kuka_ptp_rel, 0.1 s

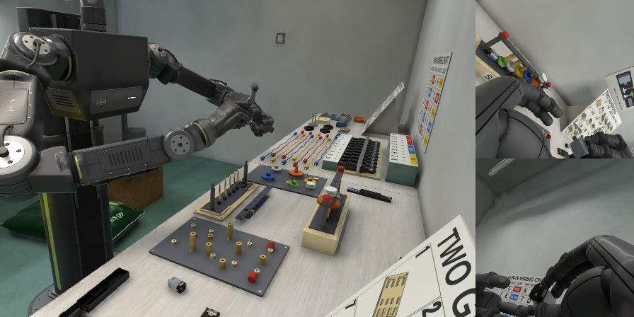R joints 44 39 -59 106 -148 -14 -139, 523 23 222, 32 91 -28, 34 17 93, 13, tips 13 25 104, 20 51 106, 5 50 105, -9 35 49, -18 34 45. L joints 45 56 -58 112 115 -9 62, 528 75 212, 1 -99 17, -94 5 33, 46, tips 12 -10 104, 20 -69 105, 5 -69 105, -9 -34 55, -18 -33 50. Torso joints 653. Base. Camera 829 -677 377, -39 86 -33, 90 43 6

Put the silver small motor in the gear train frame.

R: GRIP(0.2)
L: GRIP(46.0)
